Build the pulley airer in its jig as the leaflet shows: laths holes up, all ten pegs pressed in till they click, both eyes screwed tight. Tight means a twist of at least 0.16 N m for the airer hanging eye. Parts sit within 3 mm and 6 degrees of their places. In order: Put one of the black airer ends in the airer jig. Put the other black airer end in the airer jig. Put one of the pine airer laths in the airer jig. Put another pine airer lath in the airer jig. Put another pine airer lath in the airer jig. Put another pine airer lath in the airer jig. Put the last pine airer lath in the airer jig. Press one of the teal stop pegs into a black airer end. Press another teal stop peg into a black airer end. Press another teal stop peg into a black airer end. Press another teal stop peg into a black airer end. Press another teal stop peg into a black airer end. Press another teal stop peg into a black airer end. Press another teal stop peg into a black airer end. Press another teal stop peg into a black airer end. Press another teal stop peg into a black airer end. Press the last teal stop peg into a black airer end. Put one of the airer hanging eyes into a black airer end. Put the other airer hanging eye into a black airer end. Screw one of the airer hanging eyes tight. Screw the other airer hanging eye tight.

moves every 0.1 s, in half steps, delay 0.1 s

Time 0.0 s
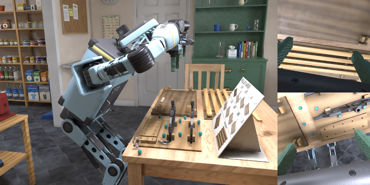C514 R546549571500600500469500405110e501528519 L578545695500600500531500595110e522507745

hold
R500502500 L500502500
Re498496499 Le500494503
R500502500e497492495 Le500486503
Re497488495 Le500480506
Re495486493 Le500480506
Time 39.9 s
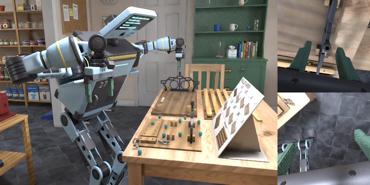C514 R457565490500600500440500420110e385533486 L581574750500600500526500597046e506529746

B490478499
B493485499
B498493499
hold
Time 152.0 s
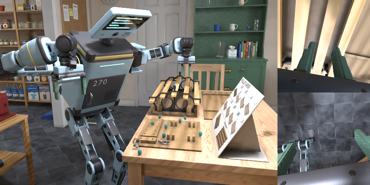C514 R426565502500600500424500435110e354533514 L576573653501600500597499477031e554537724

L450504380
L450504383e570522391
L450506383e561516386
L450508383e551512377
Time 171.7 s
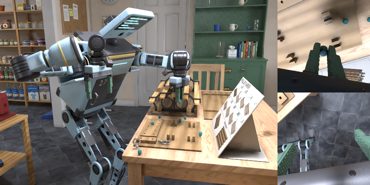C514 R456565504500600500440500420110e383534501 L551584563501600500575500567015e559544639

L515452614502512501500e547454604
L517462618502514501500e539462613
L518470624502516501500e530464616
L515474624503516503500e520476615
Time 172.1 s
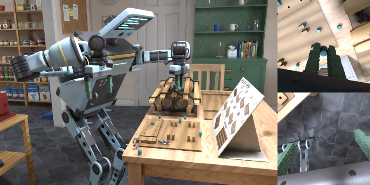C514 R456565504500600500440500420110e383533501 L555575589501600499581499558015e568536663

L516476625502518501500e512486621
L515478624502518501500
L515478627502518501500
L515480627502520501500
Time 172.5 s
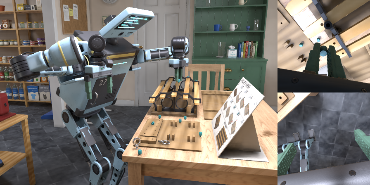C514 R456565504500600500440500420110e383533501 L558570616501600499588500547015e569534690

L513484625502520501500
L512488624502520501500
L511490625502520501500
L511492628502520501500
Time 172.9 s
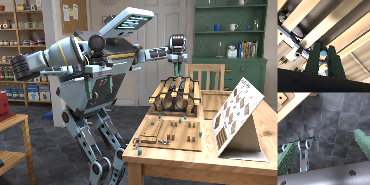C514 R456565504500600500440500420110e383533501 L561567643500600499594500533015e561536717

L512496627502520501500
L512500627502520501500
L512502627500522500500
L511504625501520498500
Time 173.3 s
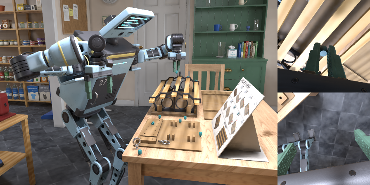C514 R456565504500600500440500420110e383533501 L563566668500600499598500520015e548538736

L511506625503520500500e405514576
L511508625502520501500e404514562
L511512625500520500500e392494558
L508516626500518500500e389464546
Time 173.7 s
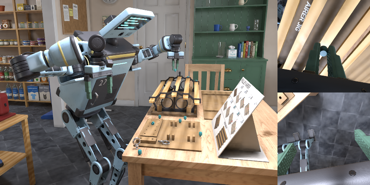C514 R456565504500600500440500420110e383533501 L566568699500600499600500503015e521539756

L506516624501518498500e392448533
L508516623501518498500e405450521
L508518623501516498500e426474513
L508522623501516498500e441498510
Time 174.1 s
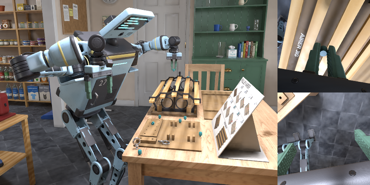C514 R456565504500600500440500420110e383534501 L567572723499600499600500491015e504531761

L506526622501514498500e458504506
L505530620500512500500e470504504
L505532613500512500500e482508503
L505538592501510498500e490512502
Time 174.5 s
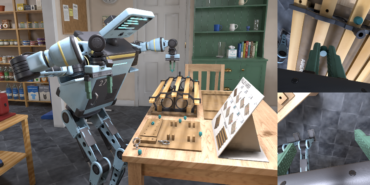C514 R456565504500600500440500420110e383534501 L568578753500600499598500480015e493531762

L505544562501506498500e496514502
L504546532
L502540510
L501524498
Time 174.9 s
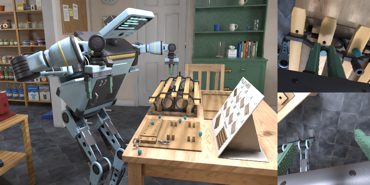C514 R456565504500600500440500420110e383534501 L569588762500600499597500478015e492534763

hold
L500500500
hold
hold
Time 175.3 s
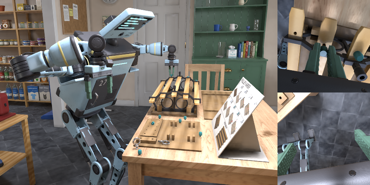C514 R456565504500600500440500420110e383534501 L569588762500600500597500478015e492534763

L503502503
L503504505
L502506504
L500506500
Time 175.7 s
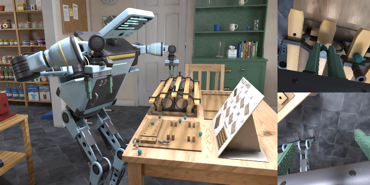C514 R456565504500600500440500420110e383534501 L569589763500600499597500478015e492534763

hold
L498504499
L500508500
L502512501
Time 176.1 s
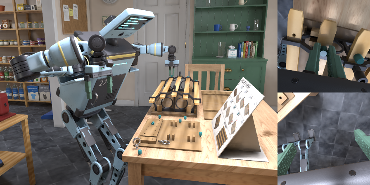C514 R456565504500600500440500420110e383534501 L569590762500600500597500478015e492534763

L502516501
L502522501
L502520501
hold
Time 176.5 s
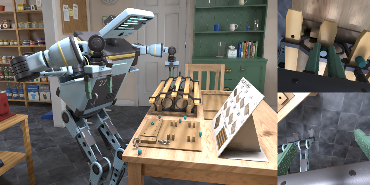C514 R456565504500600500440500420110e383534501 L569592762500600499597499478015e492535763

hold
L502506501
L502498501
L502494501
L500492500
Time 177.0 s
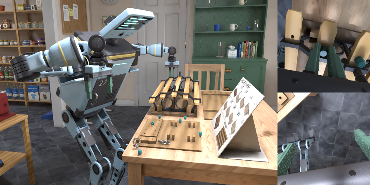C514 R456565504500600500440500420110e383534501 L570592763500600500597500478015e492534763

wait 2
L498500499
L498504499500500500514
L500504500500500500511
L500498500500500500516
